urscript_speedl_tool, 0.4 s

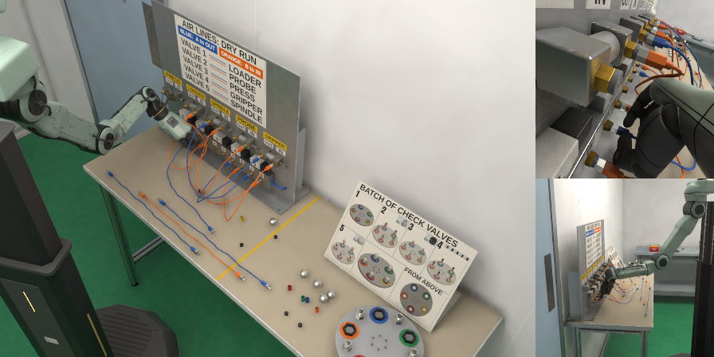R -308 1400 1645, 28 94 21, 72 -6 -70, 5, tips 21 39 128, 24 73 132, 8 54 77, -13 51 69. Base. Camera 1464, 0 70 71, 100 0 0

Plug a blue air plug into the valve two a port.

speedl(in_tool([-0.016, 0.000, -0.017, 0.04, 0.01, -0.10]), a=5)
rq_move(227)
set_thumb([0.005, -0.004, 0.000])
set_index([0.001, -0.005, 0.000])
set_middle([0.000, -0.002, 0.019])
set_ring([0.000, -0.002, 0.015])
set_base([0.000, 0.000, 0.000])
